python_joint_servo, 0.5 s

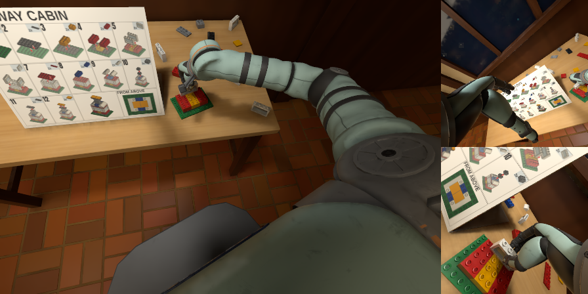R joints 52 53 -48 101 55 -77 74, 582 -210 772, 3 -3 -100, 100 9 3, 10, tips 13 25 104, 17 48 105, 4 48 106. L joints 150 49 -94 100 131 -95 109, 467 3 1179, 0 0 -100, -100 0 0, 81, tips 13 10 103, 18 -89 104, 3 -90 105. Torso joints 181. Base. Head -30 55. Camera 156 -37 1276, 32 -29 -90, -49 -87 10
right.servo_j([0.904, 0.922, -0.838, 1.765, 0.953, -1.346, 1.295])
right.gripper.move(0.010)
right.move_thumb(0.013, 0.025, 0.104)
right.move_index(0.017, 0.048, 0.105)
right.move_middle(0.004, 0.048, 0.106)
left.servo_j([2.610, 0.857, -1.644, 1.744, 2.280, -1.652, 1.900])
left.gripper.move(0.081)
left.move_thumb(0.013, 0.010, 0.103)
left.move_index(0.018, -0.089, 0.104)
left.move_middle(0.003, -0.090, 0.105)
torso.move(0.181)
base.move(0.000, 0.000, 0.000)
head.move(-0.524, 0.960)

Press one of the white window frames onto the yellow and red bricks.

right.servo_j([0.901, 0.919, -0.840, 1.763, 0.947, -1.343, 1.294])
right.gripper.move(0.000)
right.move_thumb(0.014, 0.043, 0.098)
right.move_index(0.017, 0.037, 0.101)
right.move_middle(0.004, 0.040, 0.102)
left.servo_j([2.611, 0.857, -1.644, 1.744, 2.281, -1.653, 1.900])
head.move(-0.522, 0.959)
